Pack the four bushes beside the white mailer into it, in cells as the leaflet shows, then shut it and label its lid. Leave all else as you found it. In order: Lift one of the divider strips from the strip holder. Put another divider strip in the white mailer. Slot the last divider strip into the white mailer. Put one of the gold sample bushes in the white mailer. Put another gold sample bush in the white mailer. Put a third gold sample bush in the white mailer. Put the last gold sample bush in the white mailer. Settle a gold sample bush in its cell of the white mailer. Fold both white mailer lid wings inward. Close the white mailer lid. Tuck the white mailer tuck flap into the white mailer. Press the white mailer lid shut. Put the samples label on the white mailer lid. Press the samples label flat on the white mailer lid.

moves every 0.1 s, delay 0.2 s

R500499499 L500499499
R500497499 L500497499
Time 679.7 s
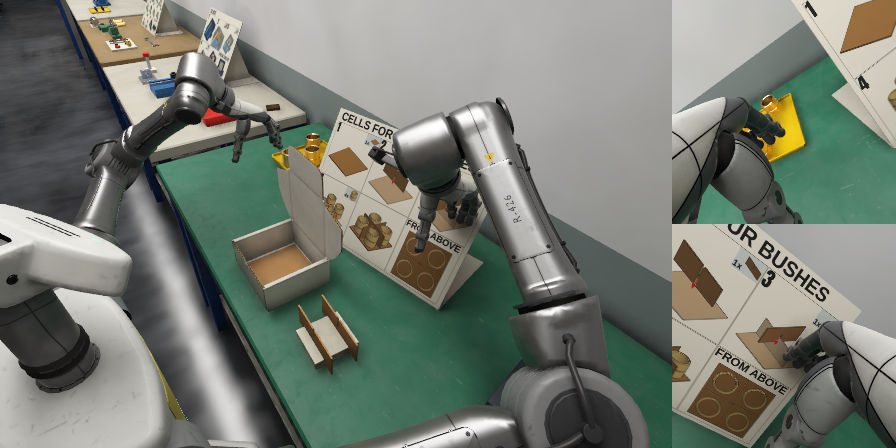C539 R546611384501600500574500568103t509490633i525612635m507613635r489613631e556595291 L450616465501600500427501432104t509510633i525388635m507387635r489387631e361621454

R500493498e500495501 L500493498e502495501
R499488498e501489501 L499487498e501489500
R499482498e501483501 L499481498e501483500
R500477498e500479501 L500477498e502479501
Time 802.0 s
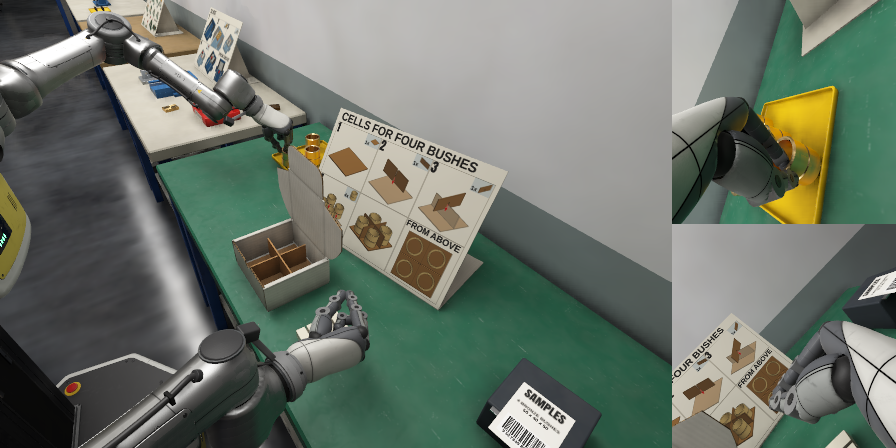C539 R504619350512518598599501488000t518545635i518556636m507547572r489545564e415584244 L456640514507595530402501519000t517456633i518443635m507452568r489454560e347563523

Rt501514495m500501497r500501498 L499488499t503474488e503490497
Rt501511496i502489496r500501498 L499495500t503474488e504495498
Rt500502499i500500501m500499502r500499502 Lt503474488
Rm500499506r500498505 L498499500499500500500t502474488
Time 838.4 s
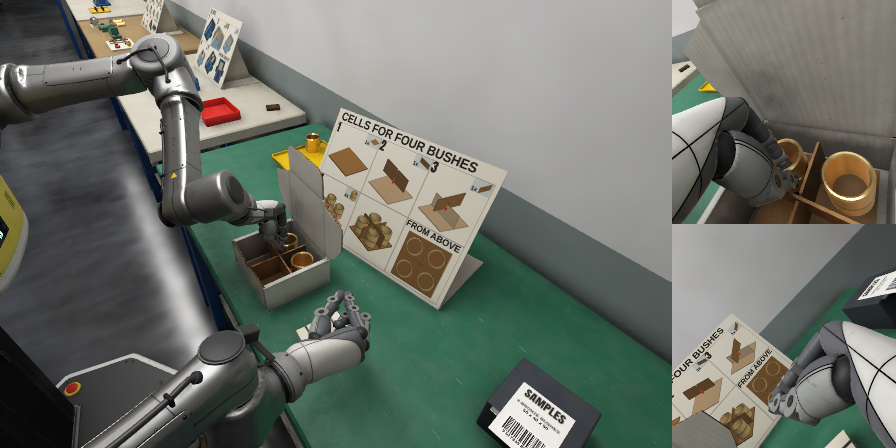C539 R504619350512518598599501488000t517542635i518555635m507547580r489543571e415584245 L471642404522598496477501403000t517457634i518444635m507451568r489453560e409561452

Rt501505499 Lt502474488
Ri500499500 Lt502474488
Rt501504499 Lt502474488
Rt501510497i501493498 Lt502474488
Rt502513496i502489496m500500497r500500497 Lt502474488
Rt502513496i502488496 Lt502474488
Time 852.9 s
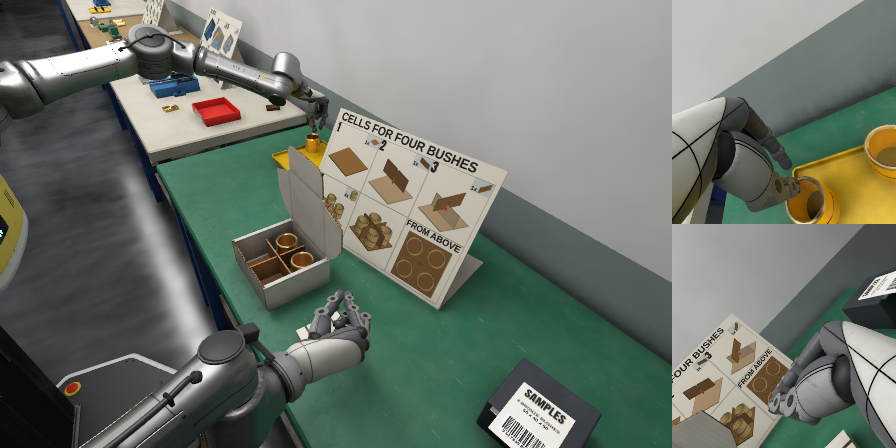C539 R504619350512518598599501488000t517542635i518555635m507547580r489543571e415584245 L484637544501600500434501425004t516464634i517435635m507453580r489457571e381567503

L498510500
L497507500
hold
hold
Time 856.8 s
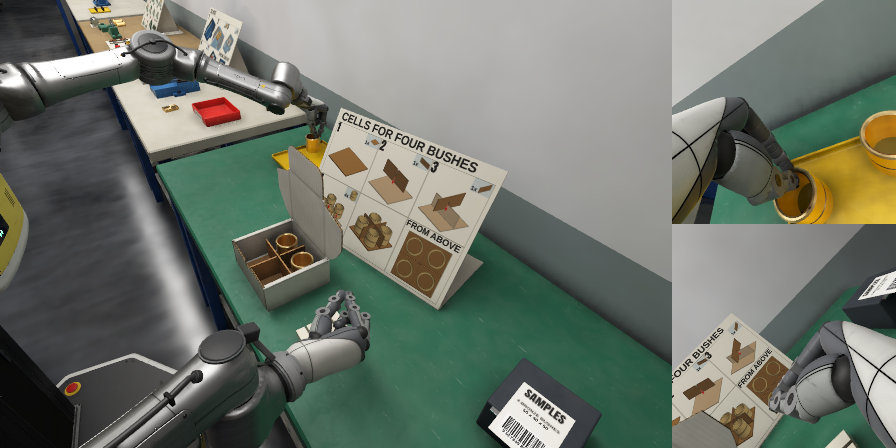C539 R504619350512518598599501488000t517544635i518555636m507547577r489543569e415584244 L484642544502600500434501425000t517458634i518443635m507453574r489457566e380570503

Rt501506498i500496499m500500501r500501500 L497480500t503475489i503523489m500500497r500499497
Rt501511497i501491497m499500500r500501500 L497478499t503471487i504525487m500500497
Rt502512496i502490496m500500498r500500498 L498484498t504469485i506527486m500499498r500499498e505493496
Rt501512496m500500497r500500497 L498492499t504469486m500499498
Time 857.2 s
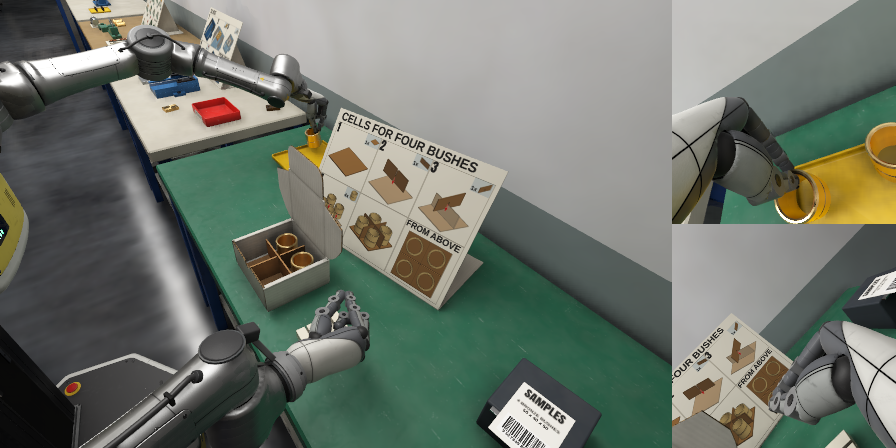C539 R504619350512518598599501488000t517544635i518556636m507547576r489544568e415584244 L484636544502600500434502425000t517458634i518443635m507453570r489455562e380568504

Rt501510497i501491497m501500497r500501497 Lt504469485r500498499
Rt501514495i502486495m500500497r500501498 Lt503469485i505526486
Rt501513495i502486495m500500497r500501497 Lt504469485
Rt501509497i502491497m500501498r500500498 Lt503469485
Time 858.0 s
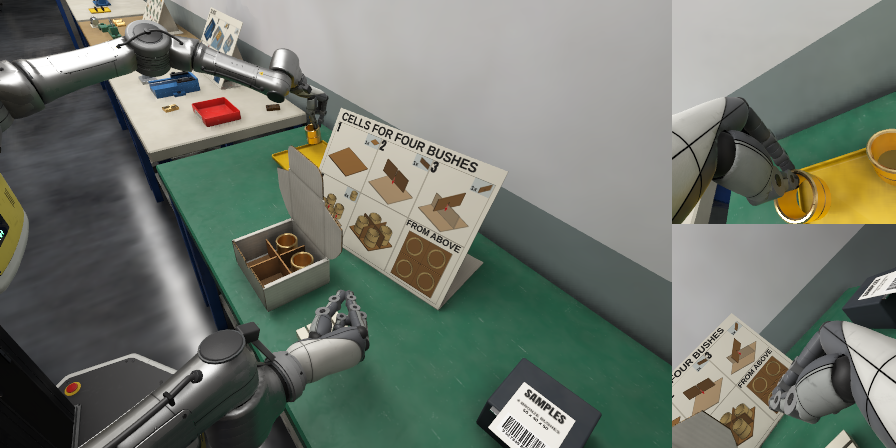C539 R504619350512518598599501488000t517545635i519556636m507548571r489545562e415584244 L484633544502600500434501425000t517458634i519444635m507452568r489453560e380565504

Rm500499504r500499505 Lt504469485
Rt501509497i501492497m500499504 Lt504469485
Rt501507498i501493498 Lt504469485
Rt501508497i501492497 Lt504469485
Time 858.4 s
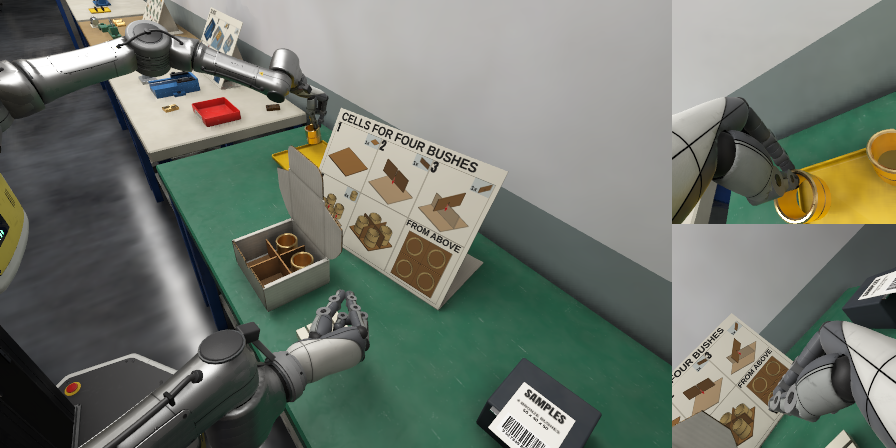C539 R504619350512518598599501488000t517544636i518557636m507547574r489544566e415584244 L484633544502600500434501425000t517458634i519444635m507452568r489453560e380565504

Rt501510497i502490497m500500499r500500499 Lt504469485
Rt501509497i502491497 Lt504469485
Rt501511496i502489496m500500497r500500498 Lt504469485
Rt501509497i501491497 Lt504469485
Rt501510497i501490497 Lt504469485
Rt501511496i501489496m500501499r500501498 Lt504469485
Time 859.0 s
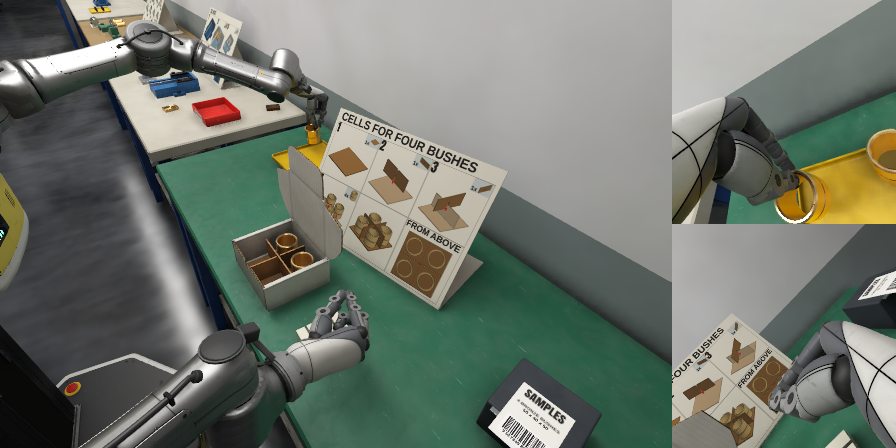C539 R504619350512518598599501488000t518545635i518556636m507547574r489544566e415584244 L484633544502600500434501425000t517458634i519444635m507452568r489453560e380565504

Rt501509497i501491497 Lt504469485
Rt500502499i500499500m500500502r500500501 Lt504469485
Ri500501500m500499505r500499504 Lt504469485
Rm500499506r500499505 Lt504469485
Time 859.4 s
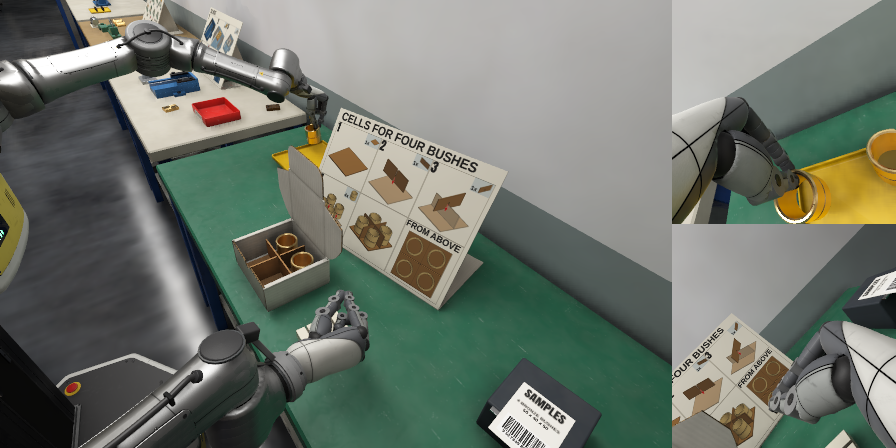C539 R504619350512518598599501488000t517543635i518554635m507548572r489545564e415584244 L484633544502600500434501425000t517458634i519444635m507452568r489453560e380565504

Rt501511497i501492497m500500502r500499502 Lt504469485
Rt501504499i500500501m500500501r500500501 Lt504469485
Rm500500501r500500502 Lt504469485
Rm500500502 Lt505469485
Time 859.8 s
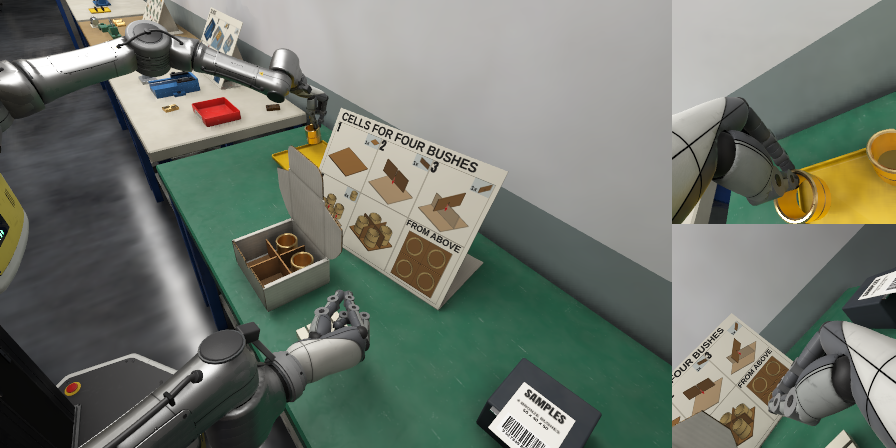C539 R504619350512518598599501488000t517542635i518554635m507547578r489544568e415584244 L484633544502600500434501425000t517458634i519444635m507452568r489453560e380565504

Rt501512496i501492497m500500501r500500501 L497497498t505469485
Rt502514496i502488496m500500497r500500497 L494496487500499500500t505469485
Rt501509498i501493498 L490494473500497500500t505469485
Rt501503499i500501500m500500498r500500498 L485493459499496500500t505469485
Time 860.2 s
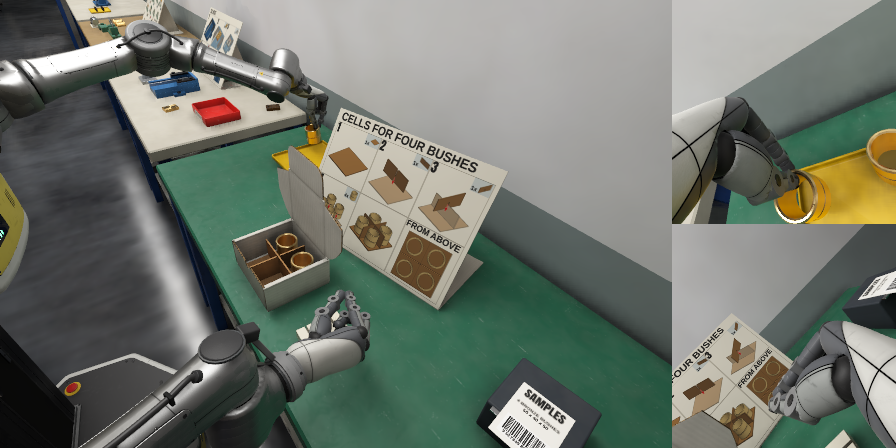C539 R504619350512518598599501488000t517543635i518555636m507547579r489544570e415584244 L484633543502600500434501425000t517458634i519444635m507452568r489453560e379565504

Rm500500502r500500502 L482491452499496501500t505469485e490479503
Rm500500503 L482490448499495501500t505469485e494479500
Rt501504499m500500503r500500503 L482490446499495501500t505469485e497482497
L483490446499495501500t505469485i505526487e500484495
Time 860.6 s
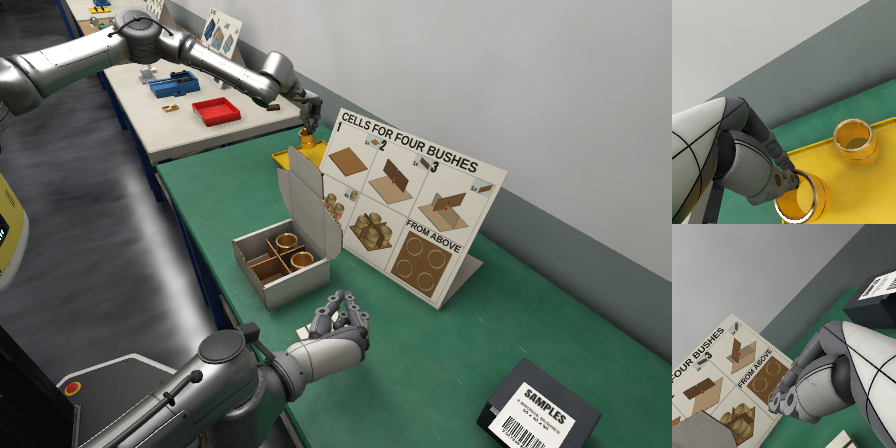C539 R504619350512518598599501488000t517542635i518555635m507547576r489544568e415584244 L479631529502600501438502422000t517458634i519444635m507452568r489453560e374557507

Rm500500501 L482493446499495501500t505469485e504487493
Rm500500501 L483491447499495501500t505468485e507487491
Rr500499501 L482492447499495501500t504469485e509489489
L483492446499495502500t504469485i505526486e511489487
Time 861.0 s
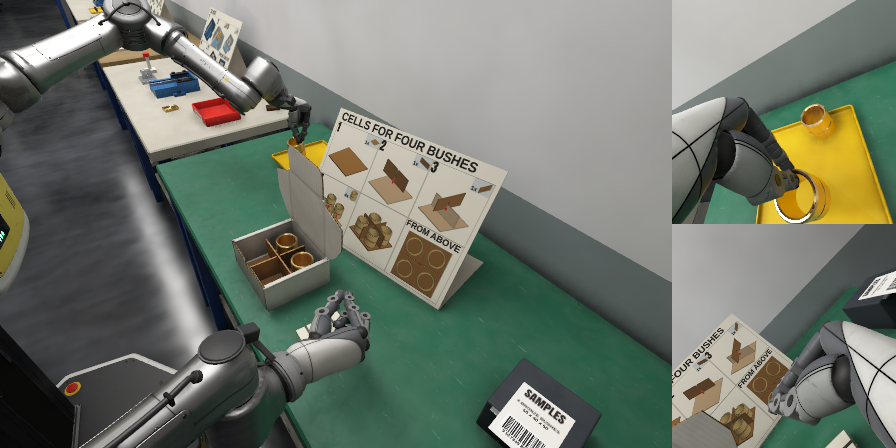C539 R504619350512518598599501488000t517542635i518554635m507547579r489544570e415584244 L472628506502600501444502417000t517458634i518443635m507452568r489453560e372549506

L483491446499495502500t504469485e514489485
L482491446499495501500t504469485e515489483
L481491446499495501500t505468485e516489480
L481491446499495501500t505468485e517490478
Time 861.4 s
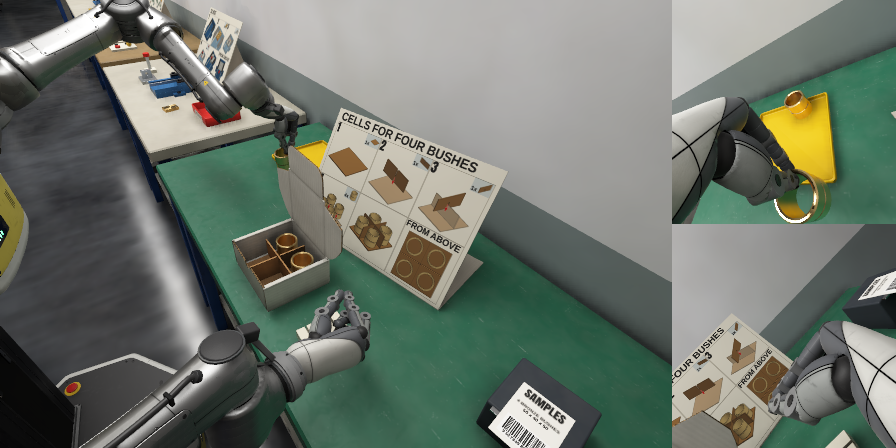C539 R504619350512518598599501488000t517542635i518554635m507547580r489543571e415584245 L465625484502600501450502413000t517458634i518444635m507452568r489453560e375544502

L481491446500495501500t505468485e519490476
L481492447500495502500t505468485e520491473
L482492447499495502500t505468485e521491471
L483492446499495501500t505468485e521492468
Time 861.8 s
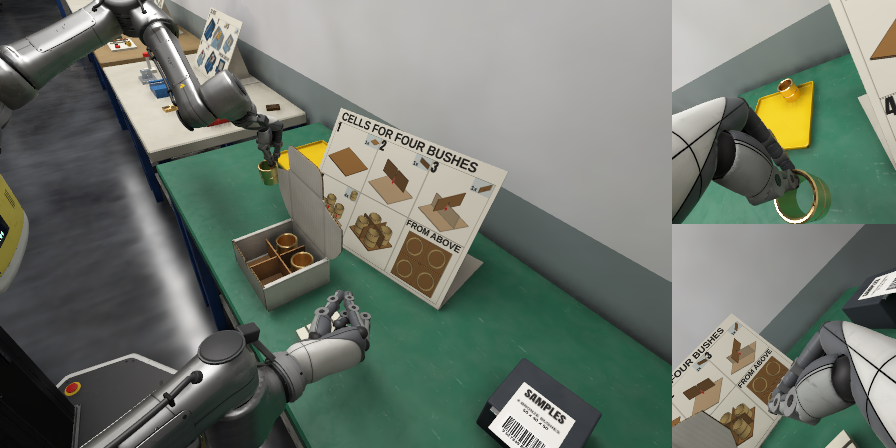C539 R504619350512518598599501488000t517542635i518554635m507547580r489543571e415584245 L458622462503600501456502410000t517458634i519444635m507452568r489453560e381539494

L485492445500495501500t505468485e523493464
L490494444500495501500t505468485e525496459
L497495444499495501500t505468485e526499455
L506497445499495501500t505468485e525503451
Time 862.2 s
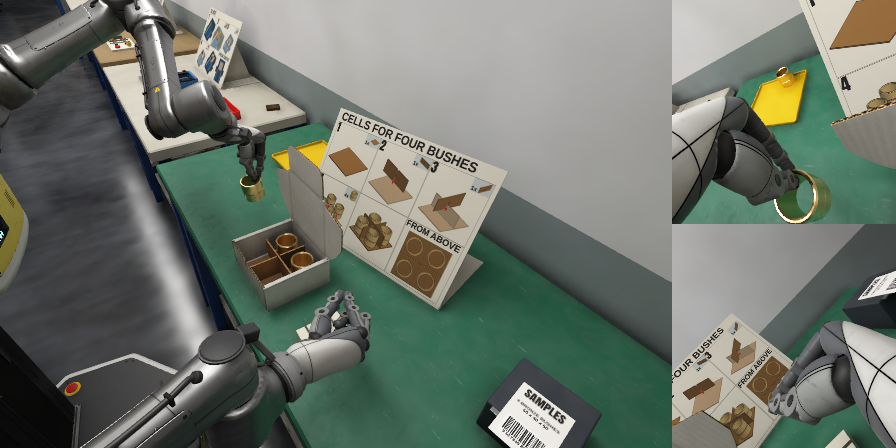C539 R504619350512518598599501488000t517542635i518554635m507547580r489543571e415584245 L452619443502600501462501407000t517458634i519444635m507452568r489453560e389535482

L512499447499495501500t505468485e524507449
L518500448499495501500t505468485
L522501450500495500500t505468485
L524503451500495500500t505468485
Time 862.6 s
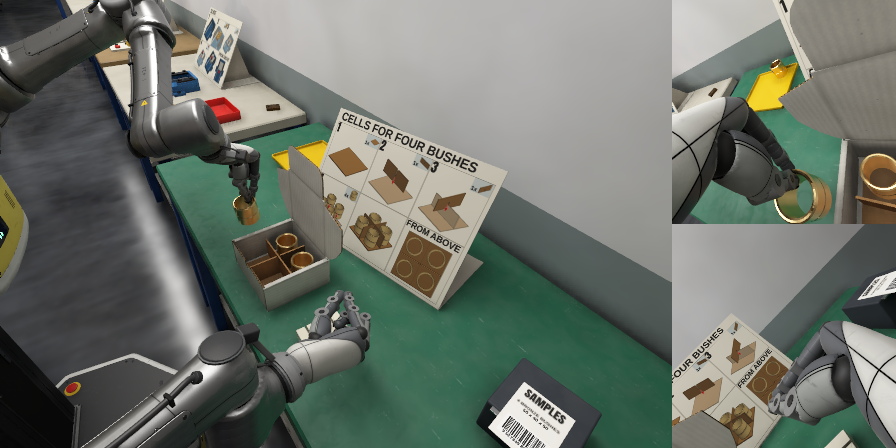C539 R504619350512518598599501488000t517542635i518554635m507547580r489543571e415584245 L454618417501600501470501405000t517458634i519444635m507452568r489453560e399535462

L523502453499495499500t505468485
L520501460499496499500t505468485
L515501470t505468485
L508499484500499499500t505468485
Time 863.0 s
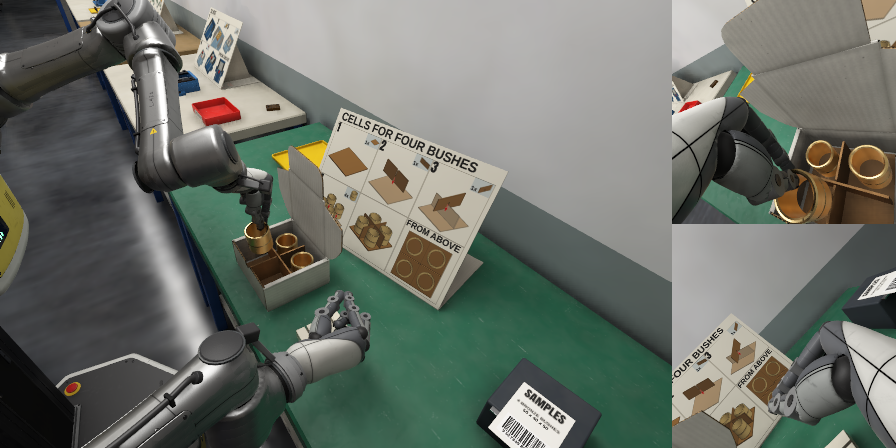C539 R504619350512518598599501488000t517542635i518554635m507547580r489543571e415584245 L464620396500600501478501403000t517458634i519444635m507452568r489453560e406542440

L502498495t505468485
Lt505468485i504525487
L498498502499500499500t505468485
L498498501499500499500t505468485
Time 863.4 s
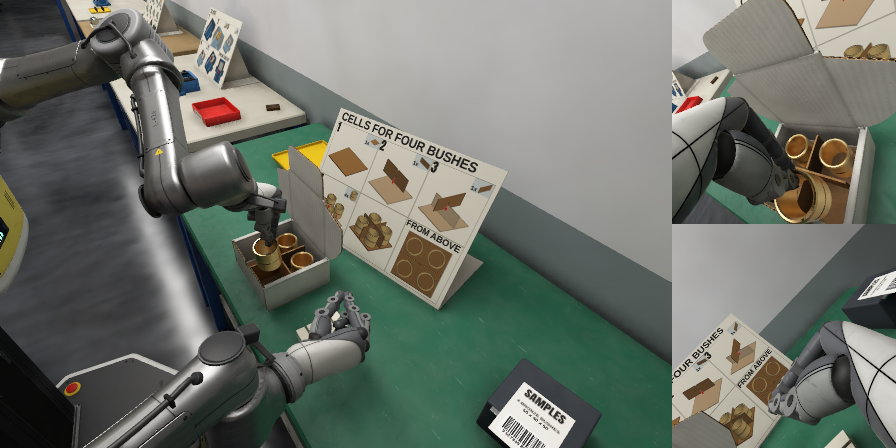C539 R504619350512518598599501488000t517542635i518554635m507547580r489543571e416583245 L469620388500600501480501402000t517458634i519444635m507452568r489453560e408546429

hold
hold
hold
hold
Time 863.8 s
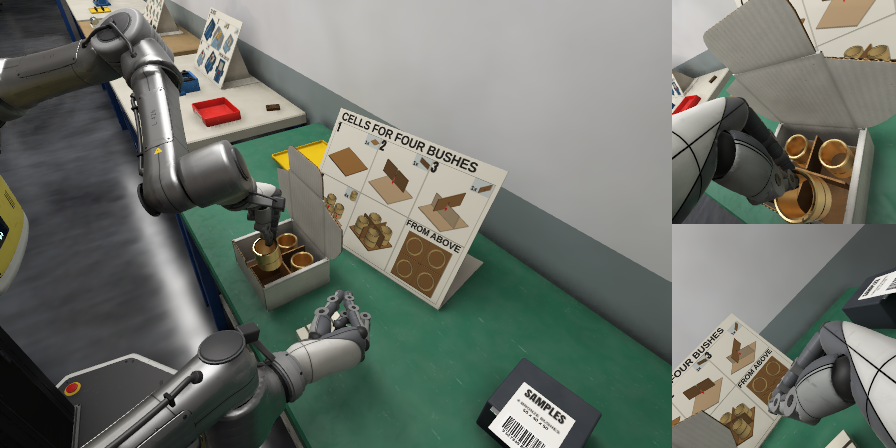C539 R504619350512518598599501488000t517542635i518554635m507547580r489543571e415583245 L469620388501600501480501402000t517458634i519443635m507452568r489453560e408546430

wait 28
Lt507468484
hold
hold
hold
hold
hold
L499508501
L499519501e503512494
L499526501e504516494
L499526502e505518495
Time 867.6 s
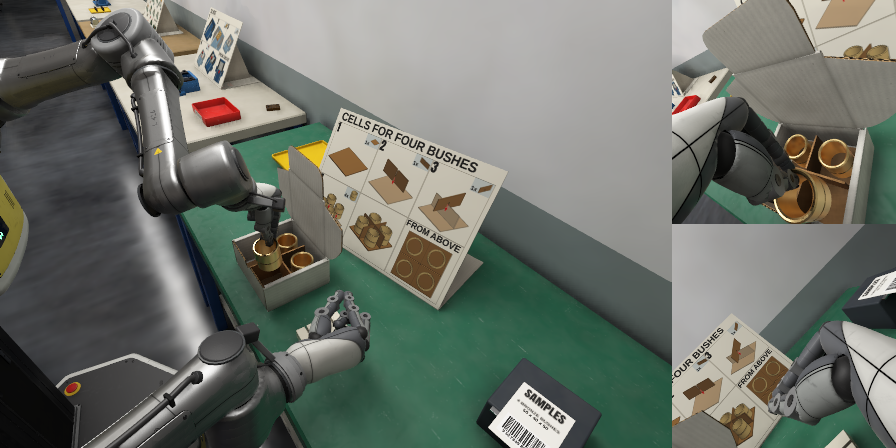C539 R504619350512518598599501488000t517542635i518554635m507547580r489543571e415583245 L469622388501600501480501402000t517458634i519443635m507452568r489453560e408547430

L499525501500500499500e505518495
L498523501
L498517500
L498512501
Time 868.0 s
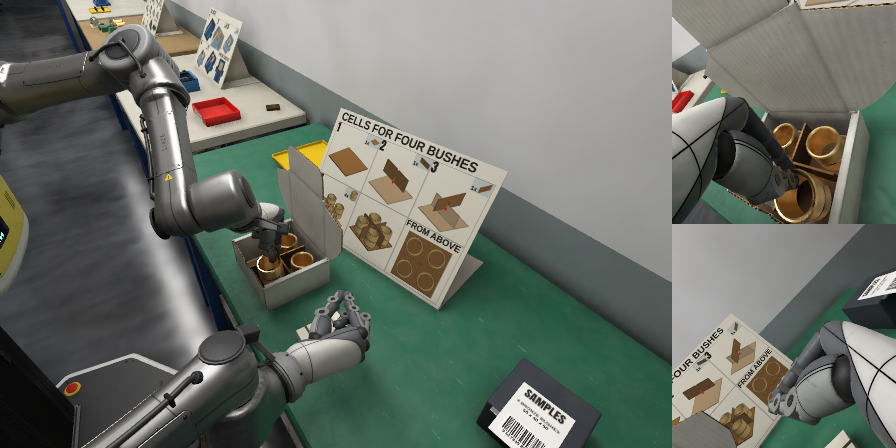C539 R504619350512518598599501488000t517542635i518554635m507547580r489543571e415583245 L469633388501600501480501402000t517458634i519443635m507452568r489453560e410553429

L497507501
L495505502
L495503502
hold
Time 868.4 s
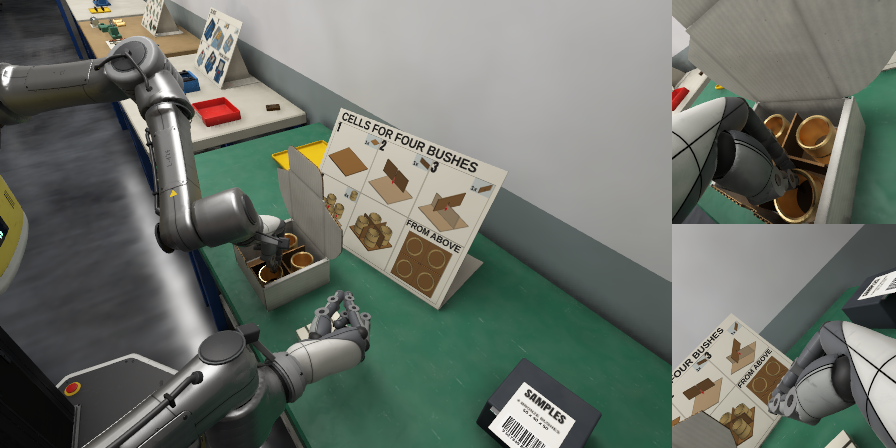C539 R504619350512518598599501488000t517542635i518554635m507547580r489543571e415583245 L469640388501600501480501402000t517458634i519443635m507452568r489453560e410557428

hold
hold
hold
hold
hold
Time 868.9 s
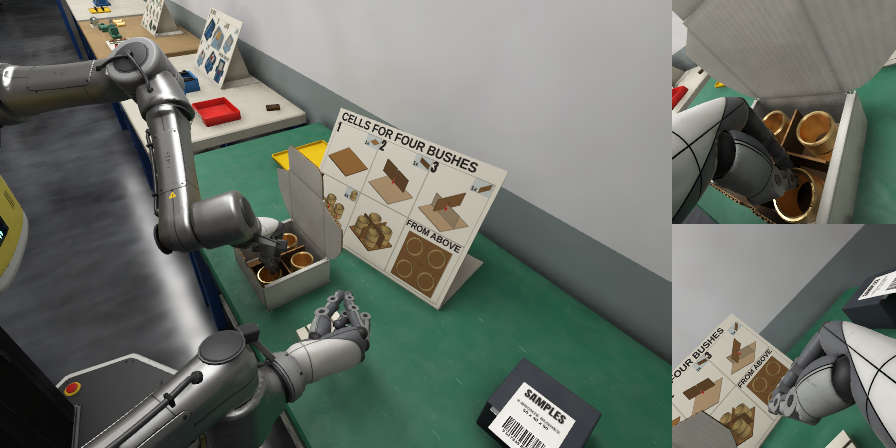C539 R504619350512518598599501488000t517542635i518554635m507547580r489543571e415583245 L468641388501600501480501402000t517457634i519443635m507452568r489453560e410557429

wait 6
Lt507470486i504524488
Lt503485494i501512495
Lt500501500i501500500
Li501500500
Li501500500
Lt500500499i500500499
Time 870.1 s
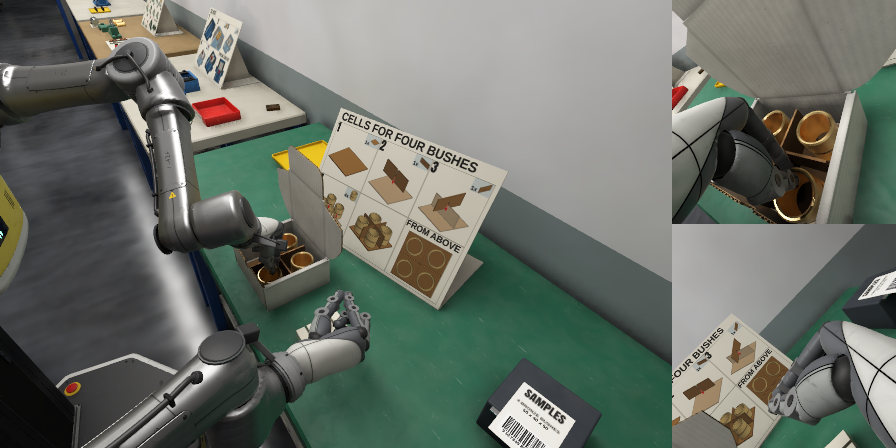C539 R504619350512518598599501488000t517542635i518554635m507547580r489543571e415583245 L468641388501600501480501402000t517458634i518442635m507452568r489453560e410557429

Lt500501499i500499499
Lt500502500i500499499
hold
L499493501
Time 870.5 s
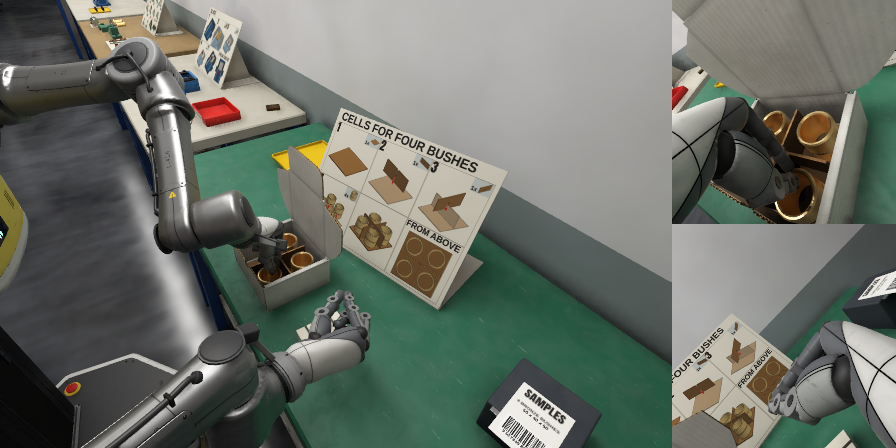C539 R504619350512518598599501488000t517542635i518554635m507547580r489543571e415583245 L468641388501600501480501402000t517459634i519440635m507452568r489453560e410557429

L499484501
L497473502m500500501
L494465505500501501500i499499501m500500502r500502505
L490470518501503501500m500501508e494477518
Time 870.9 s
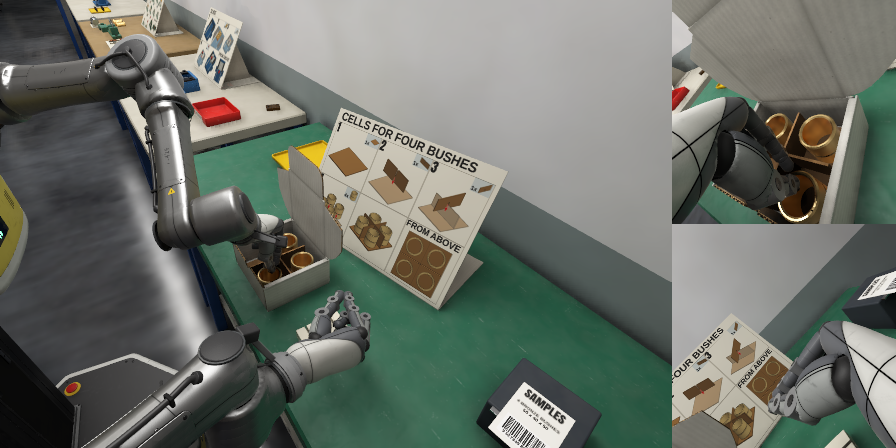C539 R504619350512518598599501488000t517542635i518554635m507547580r489543571e415583245 L468638389501600501480501402000t517461634i519439635m507452568r489453560e410556430

L485485536500505500500m500501505r500501506e493480536
L483497548500507500500m499501508r500501506e491485548
L482500552500507500500m499500506r500501505e489489551
L481501552500507501500i499499500r500501504e487491550
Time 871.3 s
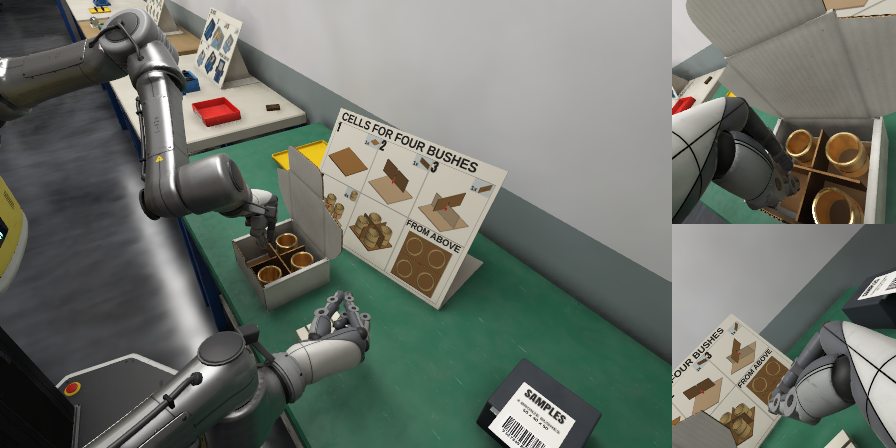C539 R504619349512518598599501488000t517542635i518554635m507547580r489543571e416584245 L465628396501600501476502403000t517461634i518438636m507453574r489455565e408546439

L481501551500508501500e484492549
L482500551500508501500
L483500551500507500500
L487501553500508500500
